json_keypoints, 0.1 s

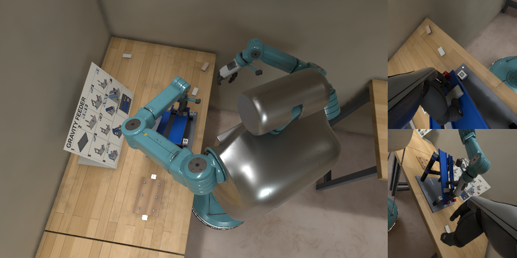R 411 -139 210, 0 0 -100, 25 97 0, 21, tips 15 22 125, 15 73 125, 6 43 74. L 400 105 115, -43 38 -82, -63 52 57, 11, tips 17 -28 106, 18 -64 108, 6 -44 70. Base. Camera -54 364 1282, 29 -22 -93, -50 -86 5
{"right": {"points": [410.6, -139.2, 330.2, 405.3, -159.3, 210.2, 415.7, -119.3, 210.2], "thumb": [15.4, 21.5, 124.5], "index": [15.0, 72.7, 125.2], "middle": [6.4, 43.2, 73.7]}, "left": {"points": [452.0, 59.0, 213.1, 390.7, 112.5, 123.6, 410.2, 96.6, 106.0], "thumb": [17.2, -28.2, 106.1], "index": [17.6, -64.4, 107.6], "middle": [6.3, -43.6, 69.8]}, "base": [0.0, 0.0, 0.000]}

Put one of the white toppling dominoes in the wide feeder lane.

{"right": {"points": [410.6, -139.1, 330.2, 405.2, -159.5, 210.2, 415.8, -119.0, 210.1], "thumb": [15.5, 21.6, 124.6], "index": [15.1, 73.2, 125.4], "middle": [6.4, 43.3, 73.9]}, "left": {"points": [450.4, 59.4, 210.8, 389.4, 112.8, 121.0, 408.3, 97.2, 103.9], "thumb": [17.2, -28.9, 105.7], "index": [17.6, -62.4, 107.0], "middle": [6.3, -43.6, 69.4]}, "base": [-0.1, -0.1, 0.000]}
